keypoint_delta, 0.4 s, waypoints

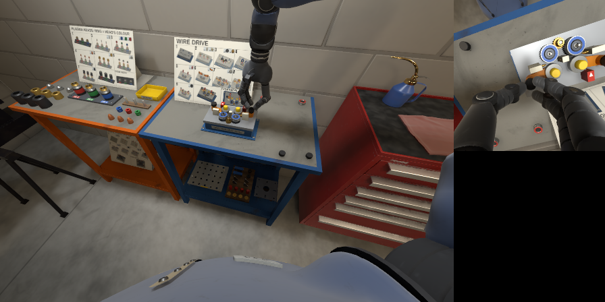R 108 411 591, 0 100 0, -81 0 59, 10, tips 0 -17 177, 15 15 178, -15 16 178. Base. Camera 535, 0 77 63, 100 0 0

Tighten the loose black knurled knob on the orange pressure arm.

R501499502500501522499501479t500500499i500500500m500500500 B500500500
